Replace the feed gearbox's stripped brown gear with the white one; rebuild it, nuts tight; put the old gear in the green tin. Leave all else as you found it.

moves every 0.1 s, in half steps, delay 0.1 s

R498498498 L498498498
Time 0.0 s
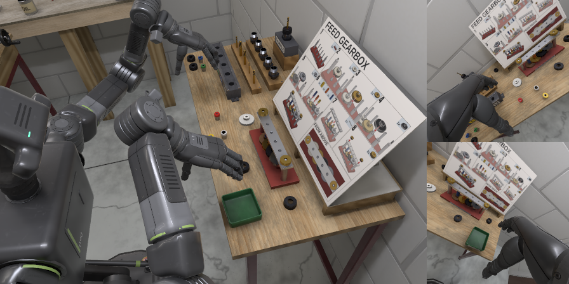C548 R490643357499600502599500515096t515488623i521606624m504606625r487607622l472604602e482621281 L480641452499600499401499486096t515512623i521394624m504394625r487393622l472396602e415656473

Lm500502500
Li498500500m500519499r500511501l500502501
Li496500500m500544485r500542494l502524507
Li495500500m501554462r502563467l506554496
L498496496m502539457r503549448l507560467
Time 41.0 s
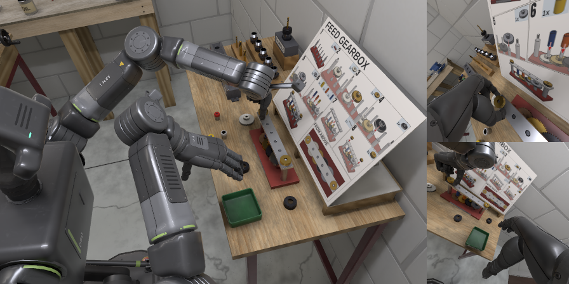C548 R490643357499600502599501515096t515488623i521606624m504606625r487607622l472604602e482621281 L529668431500600499483499401019t514476624i515430625m507455563r490457556l478459551e449611437

L498498500500592498500t500501501i500499500m500501505r500501502l501502503e445510571
L498498500500594500500m500502507r500502506l501502505e447522568
L498496498498594500500t501501500i500499500m500502508r500501504l500501504e453530562
L498498498498594500500t501501500i500499500m499500506r500503504e458538556
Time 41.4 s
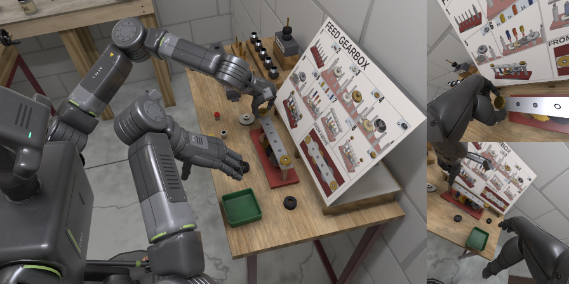C548 R490643357499600502599500515096t515488623i521606624m504606625r487607622l472604602e482621281 L529667429499600499420499440020t514478624i515429625m507456568r490458559l479460554e437612452

L498496498498592498500r500502503l500500502e469542545
L498498498498592498500r500501503e483546533
L498498498500590500500m500500501l500500502e498552522
Re498494498 L498496500500588500500r500500502l500500502e515558513
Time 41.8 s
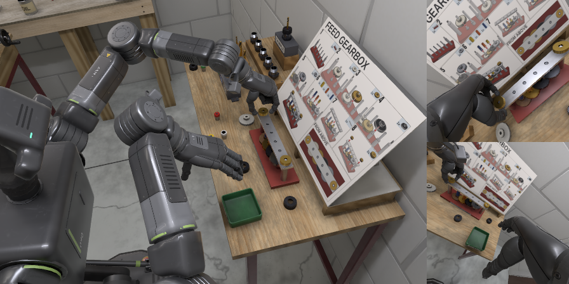C548 R490643357499600502599501515096t515488623i521606624m504606625r487607622l472604602e482622281 L528668428499600499400499505022t515479624i515428625m506456573r490461564l478461557e430621461

L498498500498588500500r500499502e526552498
L498498498498578498500l501500502e531534487
L498498496500564498500
L498498498500544500500
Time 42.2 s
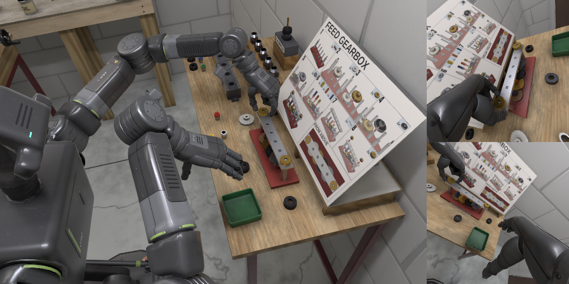C548 R490643357499600502599500515096t515488623i521606624m504606625r487607622l472604602e482621281 L527667428499600500418499557022t515479624i515427625m506457574r490460566l478461559e434630462

L498496498500528500500
L498498498500514500500
hold
hold
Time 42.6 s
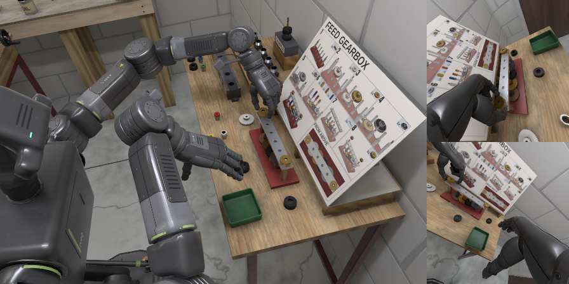C548 R490643357499600502599501515096t515488623i521606624m504606625r487607622l472604602e482621281 L526667428499600500438500579022t515479624i515427625m506457574r490460566l479460560e438633459

hold
Lt500495500i500504500
L498496498500496500500
L498496498500492500500t500495500i500504500
L498496498500486500500t500496500i500505500
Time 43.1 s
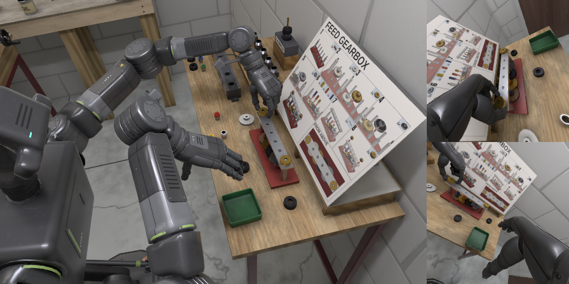C548 R490643357499600502599500515096t515488623i521606624m504606625r487607622l472604602e482621281 L526667428499600500438499578017t515475624i515430625m506457574r490460566l479460560e438633459

L498496498502472500500t500501500
L498498498502458500500i500505500
L498498496500442500500t501495499i500503499l500500499e471478516
L500498498500428500500t501489498i501508498m500500498r500500497l500500498e471468512
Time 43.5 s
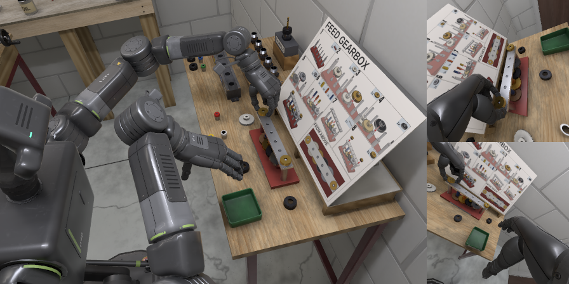C548 R490643357499600502599501515096t515488623i521606624m504606625r487607622l472604602e482621281 L526667428499600500423499564015t515475625i516433626m506457574r490460566l479460560e435631462

L498496500500420500500t501485496i501512496m500500497l500500497e478464504
L498496498500416500500t501489497i501511497m500500497r500500497e490464495
L500498496500414500500t502489498i501512497m500500497r500500497l501500498e503462484
L500496496500414500500i502513496m500500497r500500497l501500498
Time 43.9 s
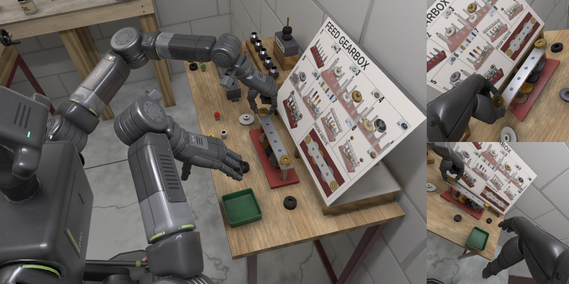C548 R490643357499600502599501515096t515488623i521606624m504606625r487607622l472604602e482621281 L527668428498600499401499514012t514472624i515434625m506457571r490460563l479460557e430624463

L500496498500414500500t502486497i502514496m500500497r500500497l500500498
L500496498500412500500m500500497r500500497l500500498
L498496498502414500500m500500497l500500498e542468446
L498496498502414500500t503486496m500500497r500499497l500499498e547470438
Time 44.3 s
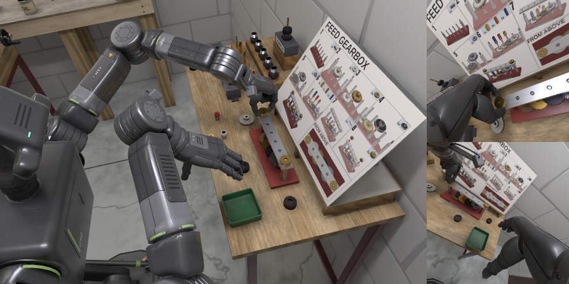C548 R490643357499600502599500515096t515488623i521606624m504606625r487607622l472604602e482620281 L529667429499600498412499452012t514473624i516435625m506456567r491460560l479460554e435617456

L498496498500414500500e551480434
L498498498500416500500m500499498l500499498e553492434
L498498498500418500500r499499499e553500432
L498496496500424500500
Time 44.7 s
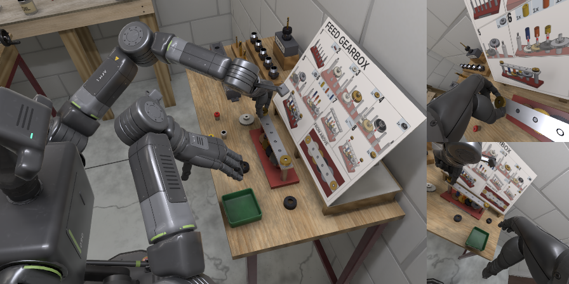C548 R490643357499600502599501515096t515488623i521606624m504606625r487607622l472604602e482621281 L529667431500600498450499413012t515472624i516435625m506456564r491459557l479459552e445612444

L498496496502436502500
L498496496502450502500i501513496r500498499l500499500
L498496496500466500500
L498496496500478500500
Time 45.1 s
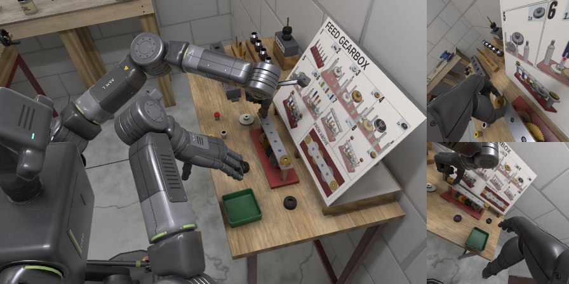C548 R490643357499600502599500515096t515488623i521606624m504606625r487607622l472604602e482621281 L529667432501600499504499400012t515472624i516434625m506455563r490458556l478459551e454614433

L498496498500490500500
hold
hold
Lt501493498i501507498
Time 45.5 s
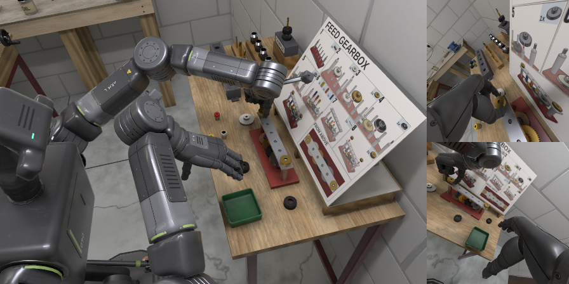C548 R490643357499600502599500515096t515488623i521606624m504606625r487607622l472604602e482621281 L529667432501600499514499401012t515472624i515434625m506455563r490457556l478458551e455615430

L498496496500502500500t499500500i500501500
L498496496500508500500t500501500i500499500
L498496498500518500500t500502500i500499500
L498498498500534500500t500502500i500499500
L498498498500550498500t500503500i500498500e471484538
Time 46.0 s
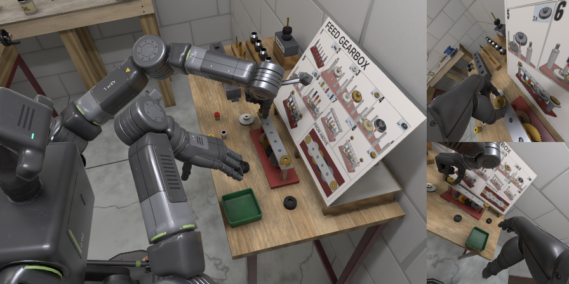C548 R490643357499600502599500515096t515488623i521606624m504606625r487607622l472604602e482621281 L529667432500600499504499400015t515474624i515431625m506455563r490457556l478458551e454615432

L498496498500568498500t500505500i500496500m500501504r500502504l501502502e460484553
L496496500500584500500m500500506l500501503e451492566
L496498500500590500500i500499500m500500506r500502507l500502505e447504570
L498498498500592500500m500500506e445514571
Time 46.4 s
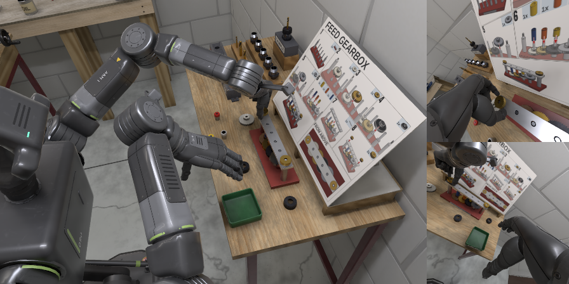C548 R490643357499600502599500515096t515488623i521606624m504606625r487607622l472604602e482620281 L529667430500600499453499412022t514478624i515427626m506456568r490459559l478459554e446612443

L498496498500594500500m500501504r500500504e449524566
L496496498498594500500m500501503r500500502l501500502e451530562
L496498498498592498500m500500502r500500502e458536554
L498498498498592498500l500500502e469538541
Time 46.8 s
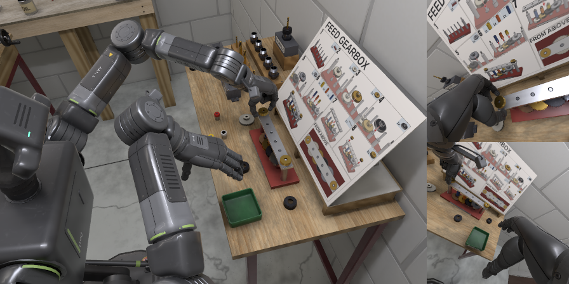C548 R490643357499600502599500515096t515488623i521606624m504606625r487607622l472604602e482620281 L528667429499600499407498462022t514479624i515427626m506457573r490459565l479461557e434616456

L498500500500592500500e484544529
L500498500498592500500l500500501e497544518
L500494498498590500500e511540507
L498498498498588500500e526538494
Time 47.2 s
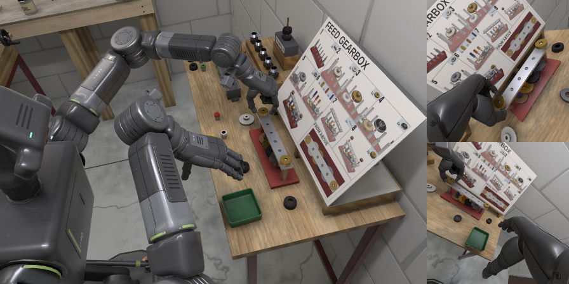C548 R490643357499600502599501515096t515488623i521606624m504606625r487607622l472604602e482621281 L527667428498600500404498529022t514479624i515427626m506457574r490459566l478461559e430624463

L498496496498578498500e531528485
L498500496500562498500
L498498498500544500500
L498500498500528500500
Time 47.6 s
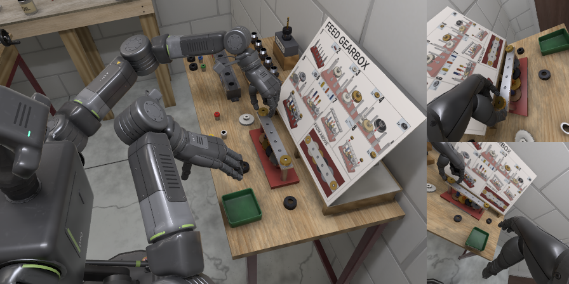C548 R490643357499600502599500515096t515488623i521606624m504606625r487607622l472604602e482620280 L526667428499600500431499573022t514479624i515427626m506457574r490459566l479461559e436630461

L498498498500514500500
hold
hold
Lt500498500i500503500
L500496498502496500500t500496500i500506500
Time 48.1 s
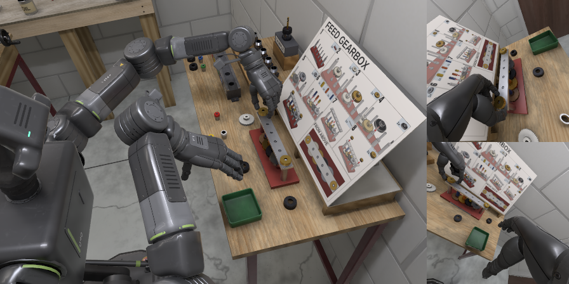C548 R490643357499600502599500515096t515488623i521606624m504606625r487607622l472604602e482620281 L526667428499600500438499579022t514479624i515427626m506457574r490459566l479461559e438632459

L500496496500492500500t500496500i500506500
L498496496500486500500t500496500i500506500
L498498498500472500500t500499500i500506500
L498498498500458500500t501502500
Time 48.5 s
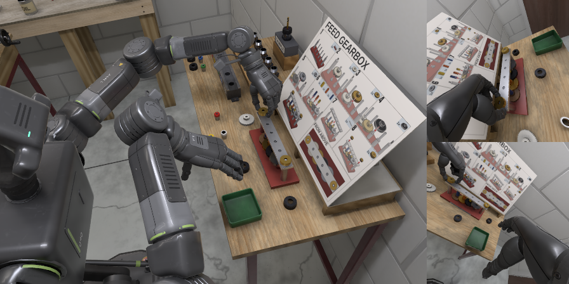C548 R490643357499600502599500515096t515488623i521606624m504606625r487607622l472604602e482620281 L526667428499600500435499576016t514476624i515433626m506457574r490459566l479461559e437632460

L498496498502442500500t501495499i501506498e469478517
Re502500500 L498496500502428500500t502488498i502510497m500500497r500500497l500500498e469466513
L498496500500420498500t501485497i502515495e476464506
Re502506502 L498498500500416498500t501489498i501513496m500500497r500500497l501500497e490464495
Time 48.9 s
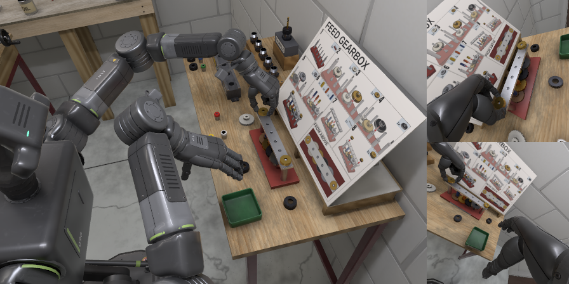C548 R490643357499600502599500515096t515488623i521606624m504606625r487607622l472604602e481620280 L527667428498600500410498543013t515474624i516435626m506457573r490459565l479461559e431627463

L498496498500416500500t500492498i501512496m500500497r500500497e501458484
L498498500500414500500t501490497i502513496m500500497l501499498e516462473
L498496500500412500500t501489497i502514496m500500497r500500497l500500498e525460462
L498496500500414500500t501488497i502515495m500500497l500500498e536466453
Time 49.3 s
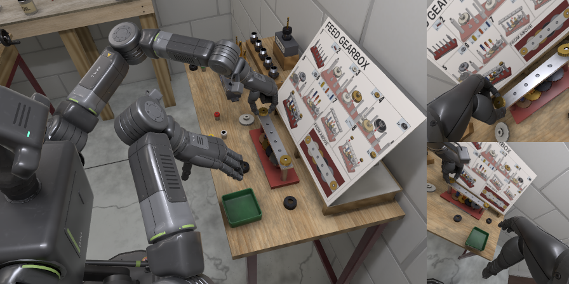C548 R490643357499600502599500515096t515488623i521606624m504606625r487607622l472604602e482620281 L529667428499600499402499482013t515473624i515435625m507456569r490459561l479460555e431619460

L498496498502414502500t500490498i502513496m500500497r500499497l500500498e544470446
L496496498502414502500t500491498i502511497m500500497l500499498e549476440
L496496498500414500500t500495499i501507498m500500497r500499498l500499498e551482436
L496498498500414500500t500494499i501509498m500499498r499499499e553492432
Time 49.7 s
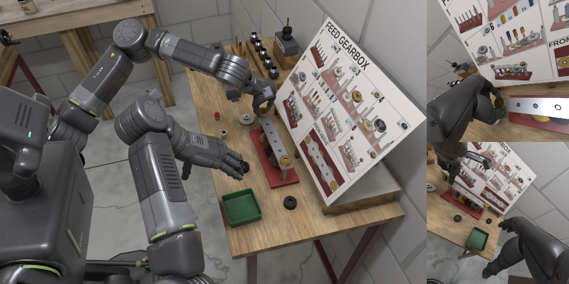C548 R490643357499600502599500515096t515488623i521606624m504606625r487607622l472604602e482620281 L529667430500600499431499428013t515474624i516435625m507456565r490459558l479460553e439612450

L496498498500418500500t500492498i501511497r499499499l500499499e553500432
L496498498500424502500t499496499i500507498e549508434
L496496496500436502500t500494499i501508498r500499500
L496498496500448502500t500492498i501509497r500499500
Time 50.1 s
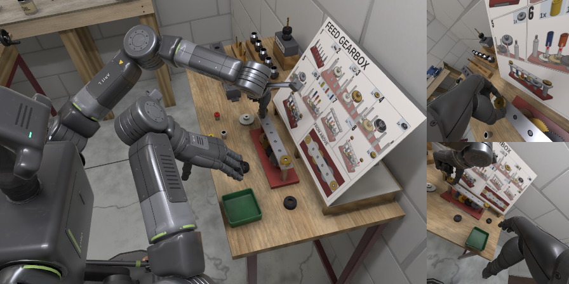C548 R490643357499600502599500515096t515488623i521606624m504606625r487607622l472604602e482620281 L529667432501600499484499401014t515474624i516435625m507455563r490458556l478458551e450611437

L496498494500466500500t500490498i501511497
L496498494500480500500t500489497i501512496
Lt500488497i501514496r500500499
L498498494500498500500i502515496
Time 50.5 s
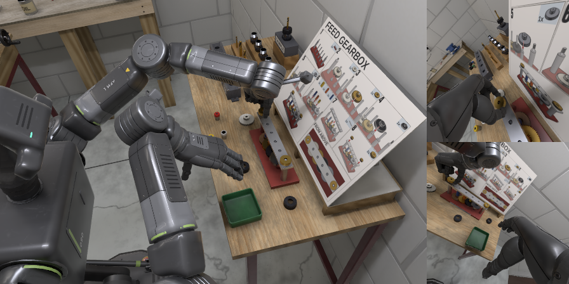C548 R490643357499600502599501515096t515488623i521606624m504606625r487607622l472604602e482620281 L529667432501600499513499401013t515474624i515435625m507455563r490457557l478458551e455614430

Lt500488497i502514496
hold
L498496498500500500500
hold
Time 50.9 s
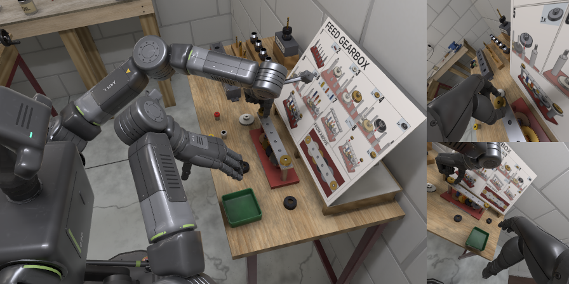C548 R490643357499600502599500515096t515488623i521606624m504606625r487607622l472604602e482620281 L529667432501600500515500401013t516473624i515435625m507455563r490457556l478458551e455614430

hold
hold
L498496498500500500500
hold
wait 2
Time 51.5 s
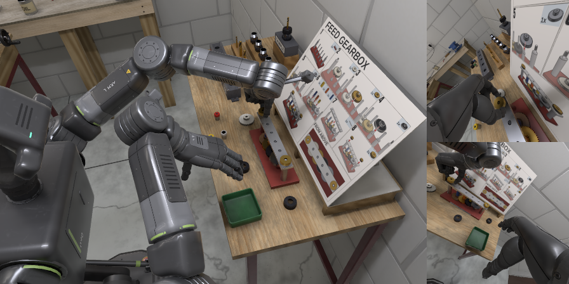C548 R490643357499600502599501515096t515488623i521606624m504606625r487607622l472604602e482621281 L529667432501600500515500401013t515473624i515436625m507455563r490457556l478458551e455614429

hold
L496496496500502500500t500494499i501507498
L496496494498506500500t500501500i500499500
L496496494498512500500
L496498494500518500500t500502500i500499500
L496498496500532500500t500503500i500499500
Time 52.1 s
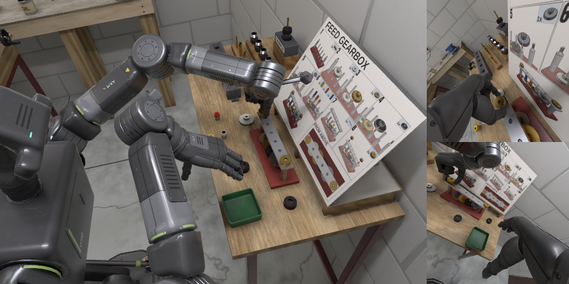C548 R490643357499600502599501515096t515488623i521606624m504606625r487607622l472604602e482621281 L529667432501600499509499400016t516475624i515433626m507455563r490457556l478458551e455614431

L498496498500550500500t500504500i500498500
L498496500500570500500i500498499e460488553
L498496498500584500500t500501500e451492564
L496498498500588500500i500497500m500500502r500501501l500501501e447502568
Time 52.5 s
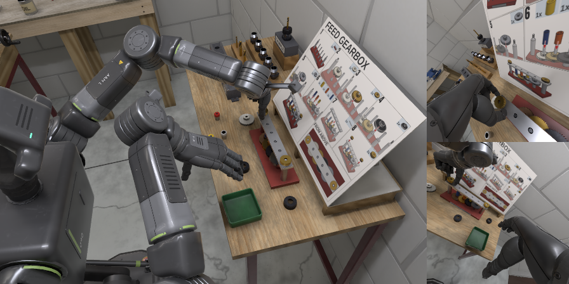C548 R490643357499600502599501515096t515488623i521606624m504606625r487607622l472604602e482621281 L529667431500600499475499403020t515478624i515430625m507455563r490457556l478458551e448612439

L498496498498592498500m500501506r500503503e447512570
L498498498498594500500m500502507r500502506l501502505e449524568
L498496498500594500500t500501500m500501507l501501504e453530560
L498500498500594500500m500500505r500500503l501502504e460540553
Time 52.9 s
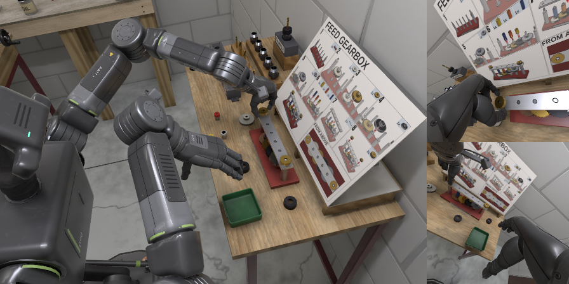C548 R490643357499600502599500515096t515488623i521606624m504606625r487607622l472604602e482620281 L529667429499600499415499447021t515478624i515428625m507457570r490460561l479460554e437613453

L500498500498592498500r500500502l501501503e469544545
L500496500498590498500r500500502l500500502e480542532
L498500500498590500500r500500502l500500502e499544518
L500498498498590500500r500500502e513542507
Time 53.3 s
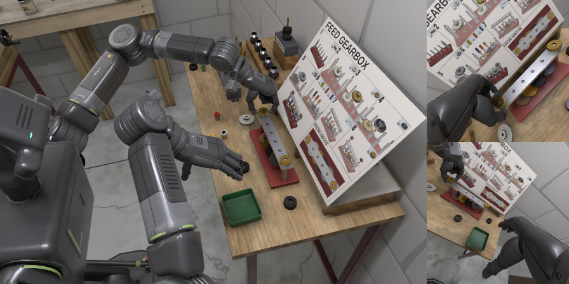C548 R490643357499600502599501515096t515488623i521606624m504606625r487607622l472604602e482621281 L527667428499600500401499512022t515479624i515428625m507457573r490460564l479461558e430622462

L498496498498588498500m500500501r500500502l500500501e526538496
L498498498500578498500e535532485
L498498498500564500500e534522479
L498496498500546500500
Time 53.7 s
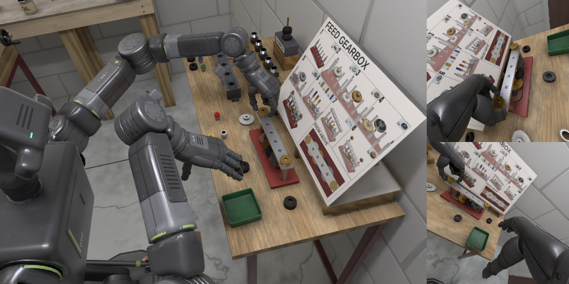C548 R490643357499600502599500515096t515488623i521606624m504606625r487607622l472604602e482621281 L527667428499600500425499566022t515479624i515428625m507457574r490460566l479461559e434630462

L496500498500528500500
hold
L498498498500504500500
hold
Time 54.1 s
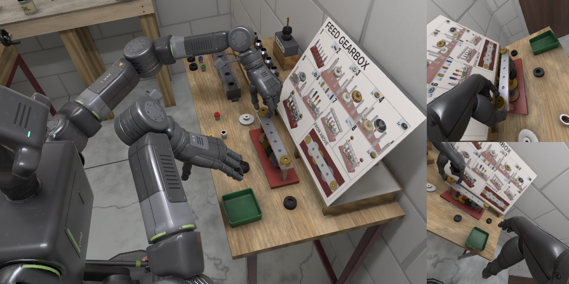C548 R490643357499600502599501515096t515488623i521606624m504606625r487607622l472604602e482620280 L526667428499600500438499579022t515479624i515428625m507457574r490460566l479461559e438631459

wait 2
Lt500496500i500505500
L498496498502496500500
L498496498500492500500i500505500
L498496498500486500500t500497501i500505500
